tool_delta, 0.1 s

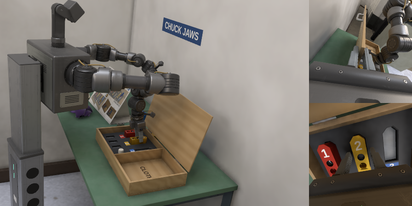R 9 814 1581, 16 98 7, 42 0 -91, 49. L 97 557 1768, 36 25 -90, -87 -25 -42, 13. Base. Camera 880, 4 35 93, 99 -12 0

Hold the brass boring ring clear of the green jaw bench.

R504500474500500500500 L500500500 B500500500
